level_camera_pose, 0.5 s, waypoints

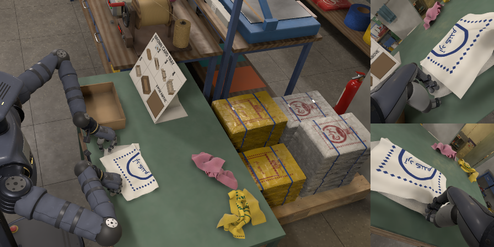R -159 1414 942, 3 100 2, 97 -4 26, 0, tips 16 36 125, 24 49 125, 7 49 126, -10 40 66, -21 39 60. L -209 1415 1168, 4 100 -2, -98 4 -20, 15, tips 14 -18 124, 23 -48 125, 6 -48 125, -10 -40 67, -22 -39 60. Base. Camera 2270, 8 72 69, 99 -11 0
R460853486503600502597496526000t500500500i500500500m500500500r500500500l500500500 L448854542504600498402504480015t500500500i500500500m500500500r500500500l500500500 B500500500

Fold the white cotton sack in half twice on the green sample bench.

R460854486503600502597497526000t500517495i498495499m499493497r500500497l500500497 L448854542504600498402504480000t501480498i498506497m500507498r500500495l502500495
